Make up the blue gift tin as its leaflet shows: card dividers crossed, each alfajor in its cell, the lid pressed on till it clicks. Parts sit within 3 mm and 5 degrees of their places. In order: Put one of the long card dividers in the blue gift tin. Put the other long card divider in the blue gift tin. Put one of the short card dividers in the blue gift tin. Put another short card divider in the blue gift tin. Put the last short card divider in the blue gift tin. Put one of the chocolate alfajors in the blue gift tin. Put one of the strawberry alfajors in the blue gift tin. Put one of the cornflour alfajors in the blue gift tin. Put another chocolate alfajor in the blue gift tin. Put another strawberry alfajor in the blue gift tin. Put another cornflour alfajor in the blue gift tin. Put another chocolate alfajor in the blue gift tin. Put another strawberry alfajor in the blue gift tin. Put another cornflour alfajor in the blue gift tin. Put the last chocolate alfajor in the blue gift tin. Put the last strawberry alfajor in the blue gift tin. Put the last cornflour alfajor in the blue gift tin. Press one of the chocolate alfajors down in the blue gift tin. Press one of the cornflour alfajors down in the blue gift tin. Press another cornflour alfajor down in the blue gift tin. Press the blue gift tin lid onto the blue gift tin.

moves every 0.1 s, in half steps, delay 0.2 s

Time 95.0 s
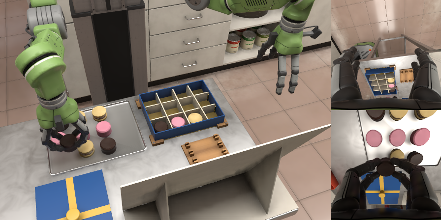C548 R444668378500600500595500532021t518481645i518518645m482521646r482478646e423627449 L584651426500600500515500401126t519573647i518426646m482426646r482574646e533616477

R602500538
R602500538t500509497i500485495m500483494r500519493
R602500538t500511496i500483494m500481493r500521492
R602500538i500482493m500480493r500523491
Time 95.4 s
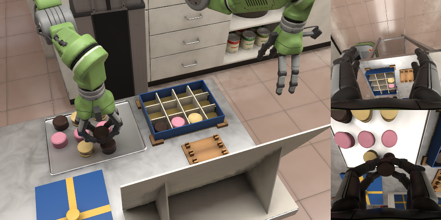C548 R465668386499600500595501532020t519481645i518518645m482521646r482478646e429628450 L584651426500600500515500401126t519573647i518426646m482426646r482574646e533616477

R604500540
R604500540
R602500538
R602500538
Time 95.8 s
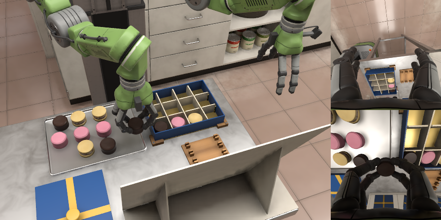C548 R488669394499600500595501532020t519482645i518517645m482521646r482478646e439629448 L584651426500600500515500401126t519573647i518426646m482426646r482574646e533616477

R602500538
R602498538
R600498538
R597498535
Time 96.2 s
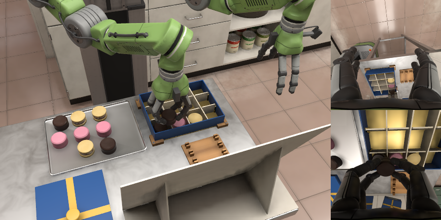C548 R511669402499600500595501532019t519482645i518517645m482521646r482478646e452627447 L584651426500600500515500401126t519573647i518426646m482426646r482574646e533616477

R589498533
R572498528
R551498519
R532498513
